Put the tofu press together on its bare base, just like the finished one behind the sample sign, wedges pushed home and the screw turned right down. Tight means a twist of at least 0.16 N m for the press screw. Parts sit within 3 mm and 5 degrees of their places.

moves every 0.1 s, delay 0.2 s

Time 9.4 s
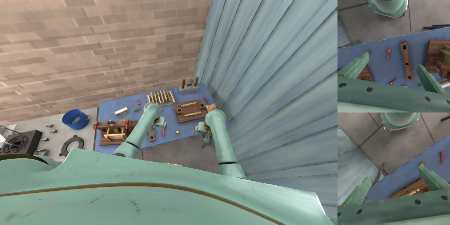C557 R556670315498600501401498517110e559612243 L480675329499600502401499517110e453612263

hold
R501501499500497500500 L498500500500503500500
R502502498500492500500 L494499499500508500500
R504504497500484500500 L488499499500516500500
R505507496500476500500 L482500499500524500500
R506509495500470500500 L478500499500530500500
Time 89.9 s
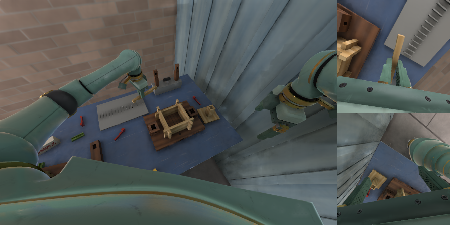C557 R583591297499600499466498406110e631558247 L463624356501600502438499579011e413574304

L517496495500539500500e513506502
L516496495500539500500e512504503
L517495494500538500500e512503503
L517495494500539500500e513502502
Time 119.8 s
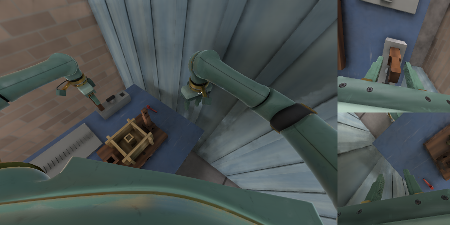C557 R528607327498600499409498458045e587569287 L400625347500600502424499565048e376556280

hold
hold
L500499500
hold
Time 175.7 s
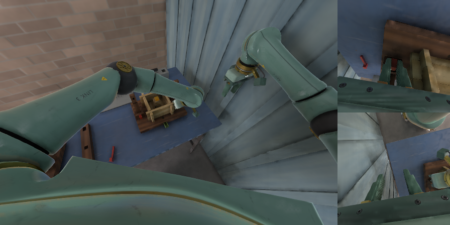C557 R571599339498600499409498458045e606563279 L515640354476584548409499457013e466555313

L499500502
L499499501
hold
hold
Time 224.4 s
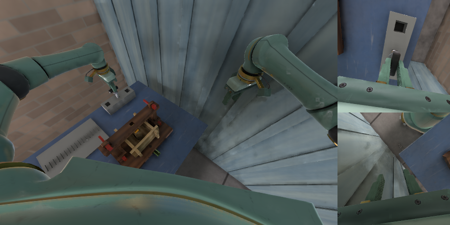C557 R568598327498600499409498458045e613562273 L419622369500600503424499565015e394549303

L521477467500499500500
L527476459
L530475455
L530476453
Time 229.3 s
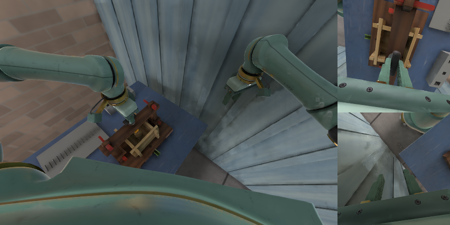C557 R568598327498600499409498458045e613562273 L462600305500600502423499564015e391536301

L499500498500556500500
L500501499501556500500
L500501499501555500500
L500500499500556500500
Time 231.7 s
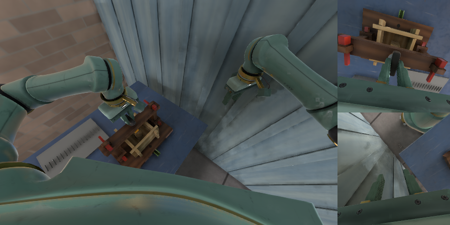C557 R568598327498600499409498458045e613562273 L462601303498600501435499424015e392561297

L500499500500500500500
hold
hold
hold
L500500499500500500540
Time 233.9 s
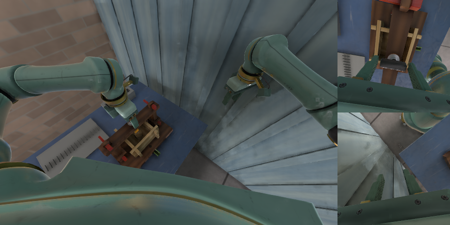C557 R568598327498600499409498458045e613562273 L463601304500600498582499443068e390551299

L500499500500442500500
L500500499500442500500
L500500499500442500500
L500499500500442500500
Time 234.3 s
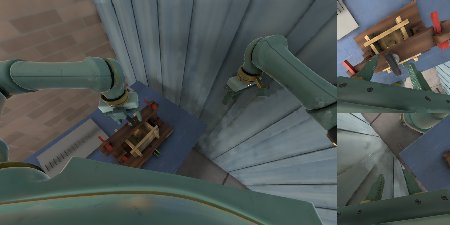C557 R568598327498600499409498458045e613562273 L463601304502600499596499528068e390546300

L500499500500442500500
L500500499500441500500
L500500499500442500500
L500499500500442500500
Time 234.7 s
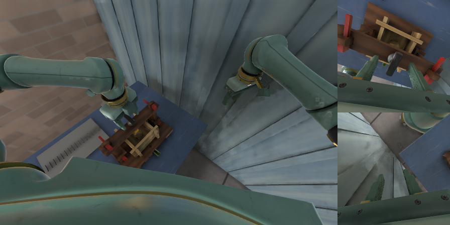C557 R568598327498600499409498458045e613562273 L462601305502600501538498592068e390542300

L500499500500441500500
L500499499500442499500
L500500499500442499500
L500500499499442500500
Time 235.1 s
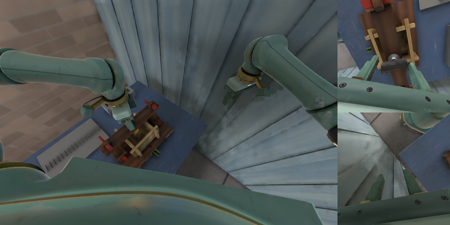C557 R568598327498600499409498458045e613562273 L462601304501600502451498587068e390538301

L500499500499442500500
L500499500500442500500
L500500500500442500500e499496500
L500499499500442500500
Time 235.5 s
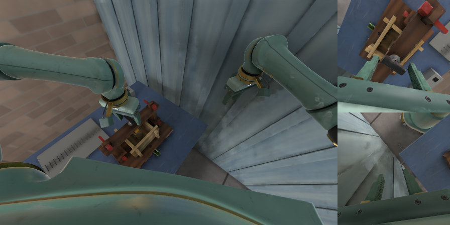C557 R568598327498600499409498458045e613562273 L462601304499600502401499516068e391534301

L500499499500444500460
L500499500500462500460
L500500500500486500460
hold
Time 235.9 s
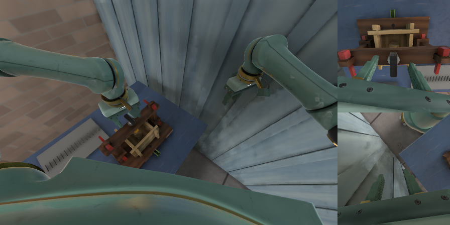C557 R568598327498600499409498458045e613562273 L462601303498600501425499434068e391531302

L500500499500500500500
hold
L500499499500500500460
L500499499500500500474
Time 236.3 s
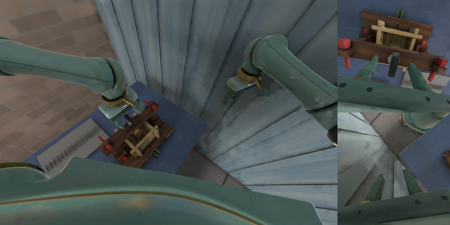C557 R568598327498600499409498458045e613562273 L462601303498600500434499425064e391530302

hold
L500500500
L500500500500502500500
L500500500500520500500
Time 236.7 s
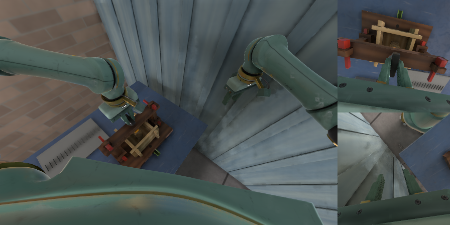C557 R568598327498600499409498458045e613562273 L462601303498600500434499425015e391530302

L500500499500543500500
L500500499500556500500
L500500500500558500500
L500500500500558499500
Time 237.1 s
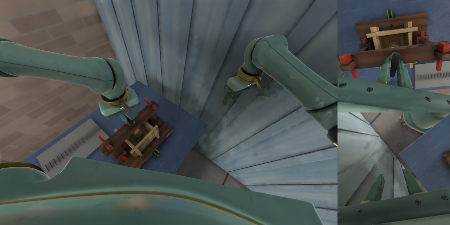C557 R568598327498600499409498458045e613562273 L462601303498600501408499460015e391532302

L500500499500558500500
L500500499500559500500
L500500500500559500500
L500500500500558500500
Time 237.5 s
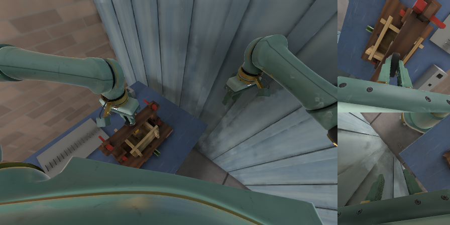C557 R568598327498600499409498458045e613562273 L462601304500600502418499557015e391536301

L500500499500558500500
L500501499500558500500
L501500500500558500500
L501500500500558500500
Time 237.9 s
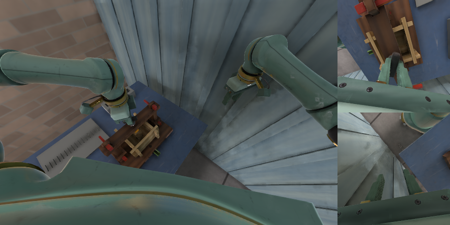C557 R568598327498600499409498458045e613562273 L462601304501600502482498598015e390539301

L500500499500558500500
L500500499500559500500
L500500499499558500500
L500500499499558500500
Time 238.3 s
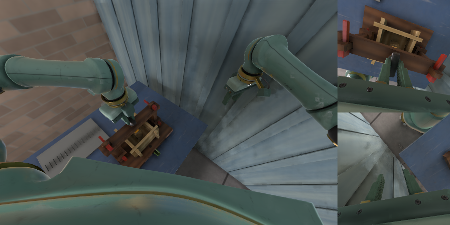C557 R568598327498600499409498458045e613562273 L462601305502600500566498576015e390543300

L500500499500558500500e500514498
L500500499500558500500
L500500499500559500500
L500501500500559500500
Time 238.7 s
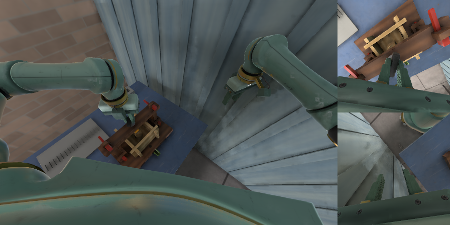C557 R568598327498600499409498458045e613562273 L463601304501600498600499497015e390547300

L500501500500558500500
L500500499500558500500
L500500499500558500500
L500500500500558500500
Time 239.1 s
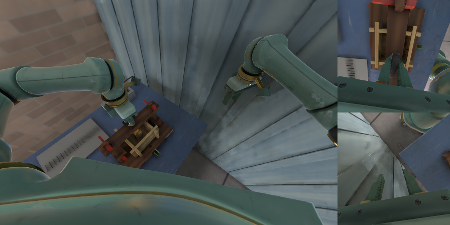C557 R568598327498600499409498458045e613562273 L463601303499600498559499419015e390552299

L500500500500558500500
L500500499500559500500
L500500499500557500500e504518496
L500500500500538500500
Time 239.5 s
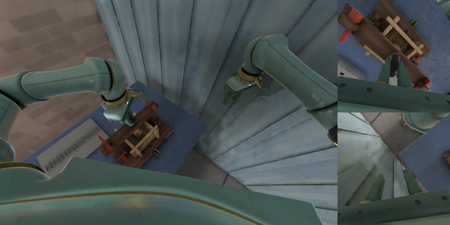C557 R568598327498600499409498458045e613562273 L462601303498600499474499403015e391557298

L500500500500514500500
hold
hold
L500500499500500500540
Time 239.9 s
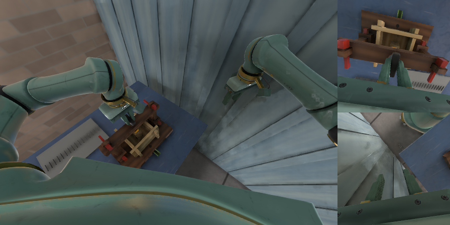C557 R568598327498600499409498458045e613562273 L462601303498600500434499425015e392562297

L500500499500500500540
L501500500500500500540
L500500500500500500512
hold
L500499499
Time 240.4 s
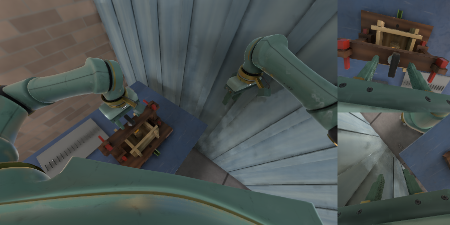C557 R568598327498600499409498458045e613562273 L462602303498600500434499425066e392562297

L500499499500490500500
L500499500500468500500
L500499500500449500500
L500500500500443500500
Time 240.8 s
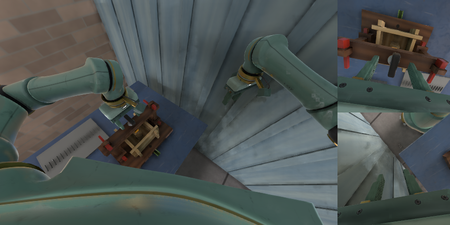C557 R568598327498600499409498458045e613562273 L462602303498600500439499421067e392561297

L500500499500442500500e498490502
L500499499500442500500
L500499500500442499500
L500500500500442500500
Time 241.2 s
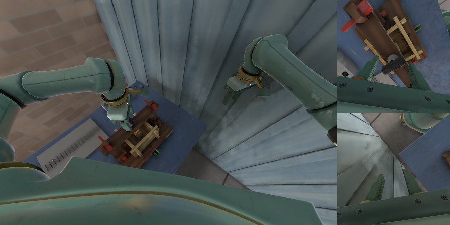C557 R568598327498600499409498458045e613562273 L463602303498600498517499401067e391556298

L500500499500441500500
L500499499500441500500
L500499500500442500500
L500500500500443500500
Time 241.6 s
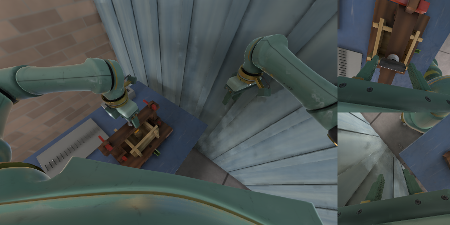C557 R568598327498600499409498458045e613562273 L463602304500600498588499452067e390551299

L500500500500442500500e500494501
L500499500500442500500
L500499499500442500500
L500500499500442500500
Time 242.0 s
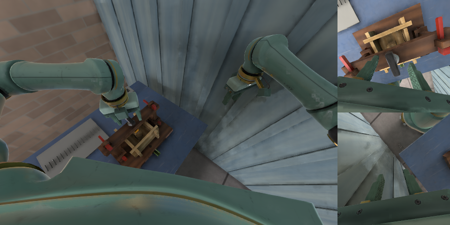C557 R568598327498600499409498458045e613562273 L463602304502600499592498539067e390547300

L500500499500442500500
L500499500500442500500
L500499500500441500500
L500500499499442500500
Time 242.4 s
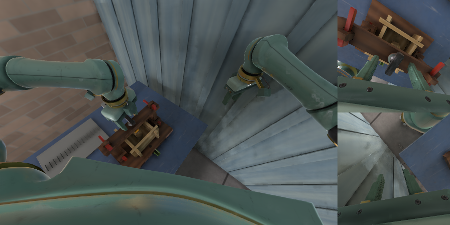C557 R568598327498600499409498458045e613562273 L462602305502600501528498596067e390543300

L500500499499442499500
L500499500500442499500
L500499500500442500500
L500499499500442500500
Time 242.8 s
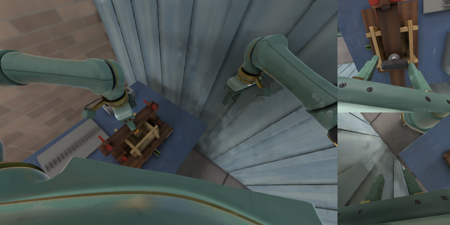C557 R568598327498600499409498458045e613562273 L462602304501600502442499581067e390539301

L500499499500442500500
L500499500500441500500
L500500500500441500500
L500500499500442500500
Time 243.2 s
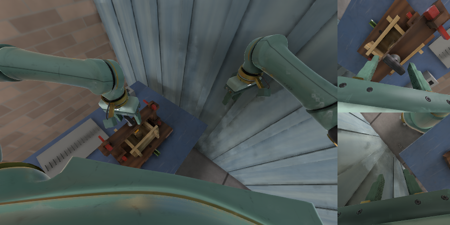C557 R568598327498600499409498458045e613562273 L462602303499600502400499506067e391535301

L500499499500452499460
L500499499500474499460
L499500499500492500460
L500500500500499500468
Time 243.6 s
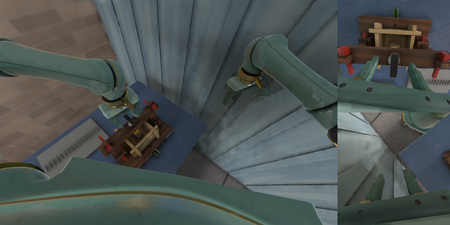C557 R568598327498600499409498458045e613562273 L462602303498600501429499429067e391531302

L501500500500501500500
hold
L500500500500510500500
L500500500500532500500e498509499
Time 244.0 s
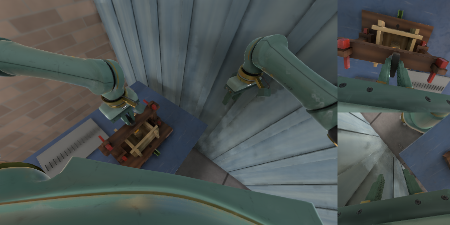C557 R568598327498600499409498458045e613562273 L462602303498600501434499424015e391531302

L500500500500551500500
L500500499500558500500
L500500499500558500500
L500500499500558500500
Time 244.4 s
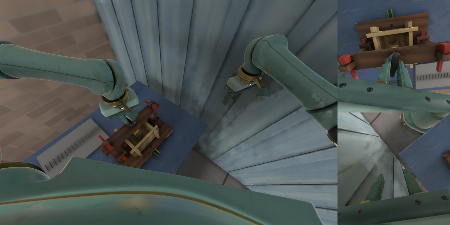C557 R568598327498600499409498458045e613562273 L462602303498600502408499461015e391534301

L500500500500558500500
L500500500500558500500
L500500500500558500500
L501500500500559500500
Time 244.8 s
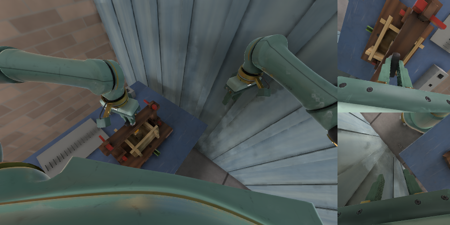C557 R568598327498600499409498458045e613562273 L461602304500600502412499547015e390537301

L501500499500558500500
L500500499500558500500
L500500500500558500500
L500500500500558499500
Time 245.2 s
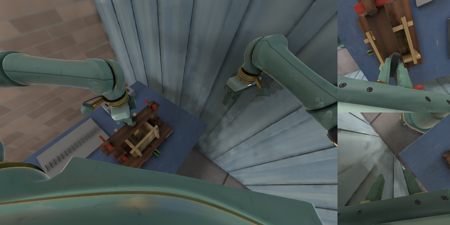C557 R568598327498600499409498458045e613562273 L462602304501600502482499598015e390541301

L500500499500558500500
L500500499500558500500
L501500499500559500500
L500500499500559500500
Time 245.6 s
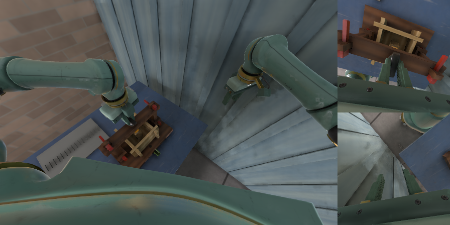C557 R568598327498600499409498458045e613562273 L462602305502600500565499576015e390544300

L500500499500559500500e501514498
L500501499500558500500
L500501499500558500500
L500500499500558500500
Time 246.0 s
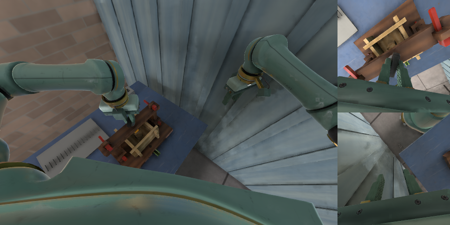C557 R568598327498600499409498458045e613562273 L463602304501600498600499496015e390549300

L500500499500558500500
L500500500500558500500
L500500500500559500500
L500500500500558500500
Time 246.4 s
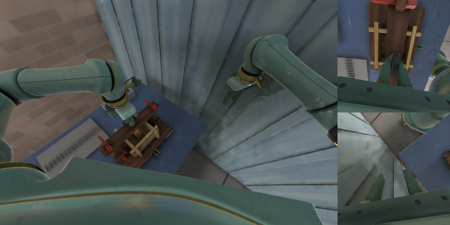C557 R568598327498600499409498458045e613562273 L463602303499600498560499420015e391554299

L500500499500558500500
L500500499500558500500e502515496
L500500499500549500500e504518495
L500500500500527500500
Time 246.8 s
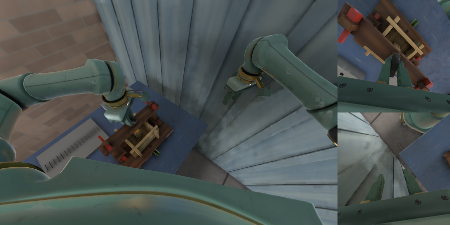C557 R568598327498600499409498458045e613562273 L462602303498600500474499403015e391558298

hold
hold
L500500500500500500540
L500500499500500500540
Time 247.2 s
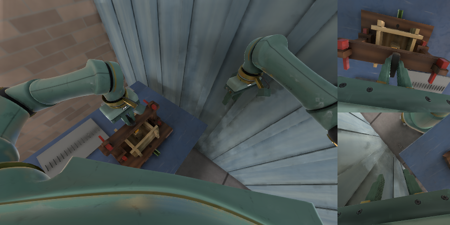C557 R568598327498600499409498458045e613562273 L462602303498600501434499425015e392563296

L500499499500500500539
hold
L500500500500498500500
L500500500500480500500
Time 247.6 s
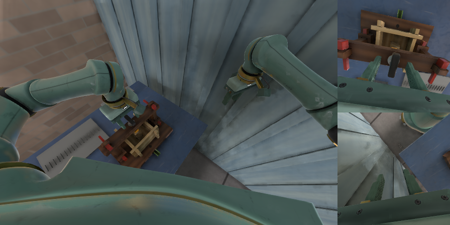C557 R568598327498600499409498458045e613562273 L462602303498600501434499425069e392563296

L500499500500456500500
L500499499500444500500
L500500499500442500500
L500500499500442499500e497491501
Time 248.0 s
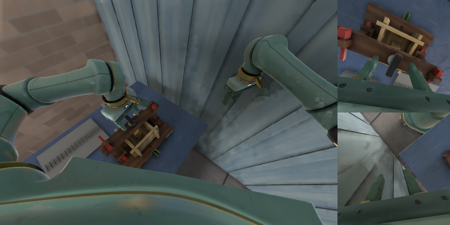C557 R568598327498600499409498458045e613562273 L462602303498600500462499407068e392561297

L500499500500442499500
L500499499500442500500
L500500499500441500500
L500500500500442500500
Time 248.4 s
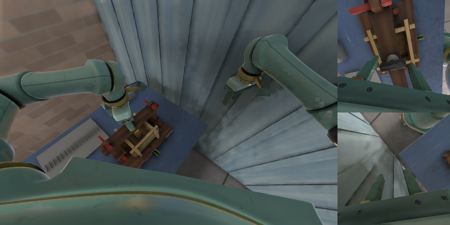C557 R568598327498600499409498458045e613562273 L463602303499600498548499413068e391555298

L500499500500442500500
L500499500500442500500
L500499500500442500500
L500499500500441500500e499494501
